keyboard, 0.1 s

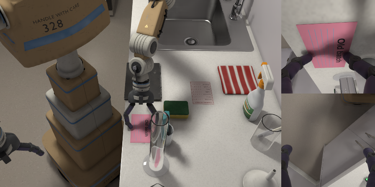R -333 699 316, 0 100 0, 72 0 69, 126, tips 0 -74 146, 0 74 147. L -1 880 572, -1 88 -47, 100 0 -3, 55, tips 0 35 146, 0 -37 146. Camera 1805, 0 77 64, 100 0 0

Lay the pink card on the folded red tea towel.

L> r3 x15
